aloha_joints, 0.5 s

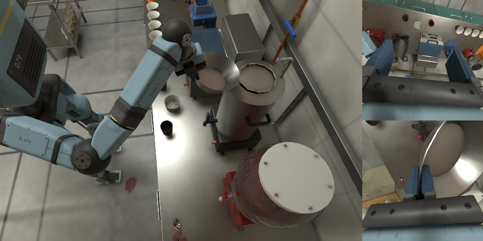R joints 80 28 -54 78 63 -104 125, 750 -238 551, 30 3 -95, 95 5 30, 4. L joints 152 8 -90 68 -32 116 -106, 353 -11 970, 0 0 -100, 0 100 0, 94. Torso joints 565. Camera 656 -683 1078, 5 47 -88, 99 -13 -2
[2.649, 0.141, -1.574, 1.182, -0.557, 2.029, -1.843, 1.00, 1.404, 0.491, -0.935, 1.355, 1.094, -1.819, 2.186, 0.04, 0.565]

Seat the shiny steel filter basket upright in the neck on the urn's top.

[2.649, 0.141, -1.574, 1.183, -0.556, 2.029, -1.843, 1.00, 1.468, 0.399, -0.947, 1.141, 1.073, -1.799, 2.088, 0.00, 0.565]
